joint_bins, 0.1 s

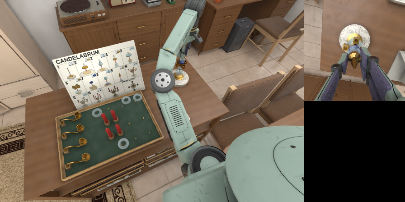R joints -12 111 76 57 79 113 113, 798 -196 210, 0 0 -100, -29 96 0, 26. Torso joints 615. Base. Camera 211 206 763, 52 -19 -83, -32 -95 2

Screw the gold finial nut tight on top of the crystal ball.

128 127 126 128 129 129 171 46 128 128 128 128
